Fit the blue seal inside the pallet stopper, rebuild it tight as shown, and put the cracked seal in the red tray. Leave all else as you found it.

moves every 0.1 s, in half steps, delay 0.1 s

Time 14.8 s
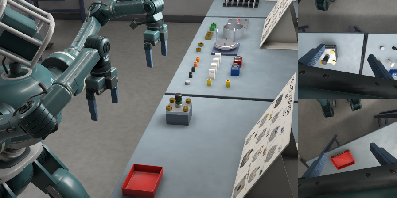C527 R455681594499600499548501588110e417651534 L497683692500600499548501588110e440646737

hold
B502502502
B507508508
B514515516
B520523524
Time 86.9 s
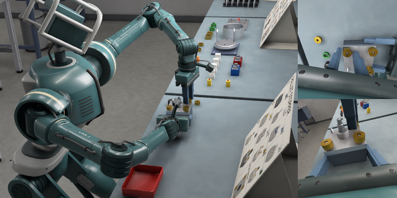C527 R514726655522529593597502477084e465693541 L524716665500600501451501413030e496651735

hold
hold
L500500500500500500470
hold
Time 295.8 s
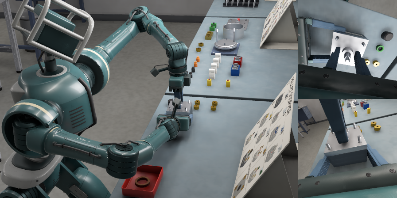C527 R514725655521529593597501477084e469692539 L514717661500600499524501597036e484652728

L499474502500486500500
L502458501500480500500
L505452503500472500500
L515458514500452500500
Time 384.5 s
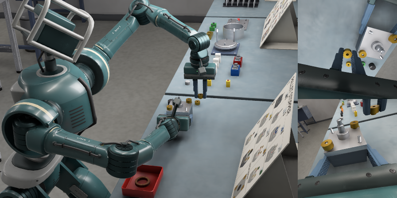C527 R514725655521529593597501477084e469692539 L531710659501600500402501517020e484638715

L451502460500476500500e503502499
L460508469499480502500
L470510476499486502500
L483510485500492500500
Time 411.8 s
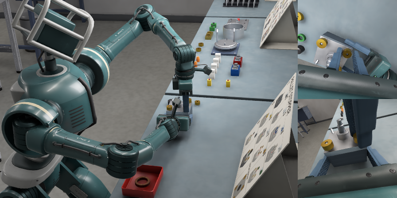C527 R514725656521529593597501477084e469692539 L521716650499600501518501402028e488646717

L500500500500388500500
L500500500500388500500e494484490
L500500500502386501500
L500500500500384500500e496490494
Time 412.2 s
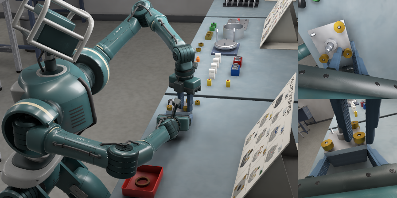C527 R514725655521529593597501477084e469692539 L521716651499600500587501451028e487641715

L500500500500388500500e498496499
L499500502500388500500e500502500
L500498500500386500500e498500499
L498500499500384500500e500502500
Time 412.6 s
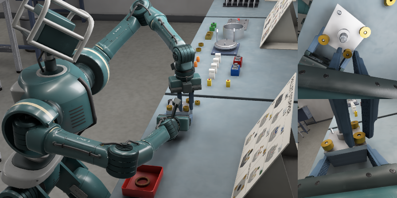C527 R514725655521529593597501477084e469692539 L521716652499600499594501535028e486641715

L501500498500386500500e501500498
L500500500500386500500e503500499
L500500500500386500500e500498500
L500500500500386500500e500502500
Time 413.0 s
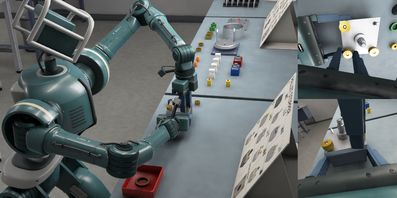C527 R514725655521529593597502477084e469692539 L520716652500600499534501594028e486641715

L500500500500386500500e500500500
L500500500500386500500e500500500
L500500500500386500500e500498500
L500500500500386500500e499502502
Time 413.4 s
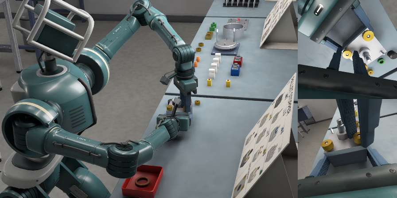C527 R514725655521530593597501477084e469692539 L519716651501600500450501586028e486641714

L500500500500386500500e499500502
L500500500500390500500
L502498501500410500500
L500500500500436500500
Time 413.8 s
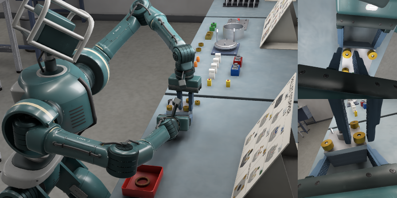C527 R514725655521530593597501477084e469692539 L520716650501600500402501520028e485638713

L500500500500466500500
L500500500500490500472
hold
hold
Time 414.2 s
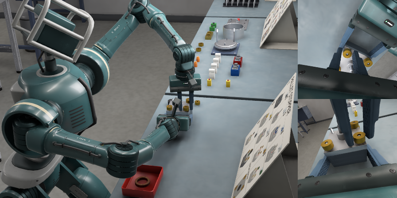C527 R514725655521530593597501477084e469692539 L520716650501600501400501498021e485637712

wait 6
L500502500
hold
hold
L500502500500522500500
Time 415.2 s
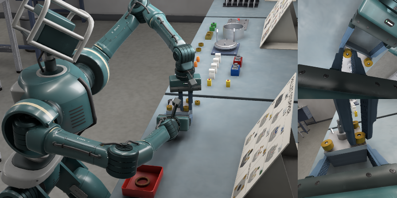C527 R514725656521529593597501477084e469692539 L520716650501600501400501499020e485637712

L498502499500548500500
L498502499500576500500e509524513
L498502499500598500500
L498502499500608500500
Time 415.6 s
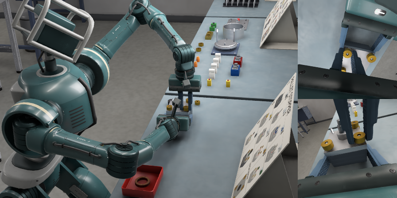C527 R514725655521529593597501477084e469692539 L520716650501600500409501542020e486641715

L498502499500610500500
L498502499499612502500
L498502499499610502500e510526512
L498502499499610502500
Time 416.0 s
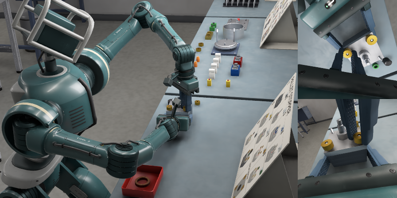C527 R514725655522529593597501477084e469692539 L520716651501600499470501595020e488646717

L498502499499610502500
L497502501500610500500
L499504502500610500500e507522508
L500502500499610502500
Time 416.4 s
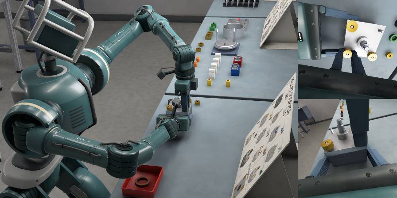C527 R514725655521529593597501477084e469692539 L520716652500600499551501586020e490650719

L500502500502610501500e503504499
L500502500500610500500
L499502502500612500500
L499502502500610500500e499494497
